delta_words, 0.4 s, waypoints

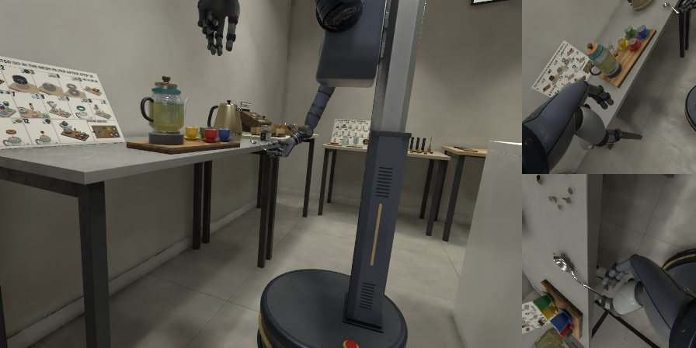R 51 141 1436, -82 -2 -58, -21 94 27, 20, tips 15 29 124, 24 64 125, 7 64 125, -10 40 66, -21 39 60. L -100 -159 715, 0 100 0, 58 0 -81, 47, tips 15 -16 125, 23 -77 125, 6 -77 126, -10 -40 66, -21 -39 59. Base. Camera 931, 1 19 98, 100 -7 0

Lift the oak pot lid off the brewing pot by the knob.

R left 18 near 14 tipnear 2 tipleft 3 open 1t500500500i500501500m500500500r500500500l500500500 L right 0 open 1t500500500i500499501m500500500r500500499l499500499
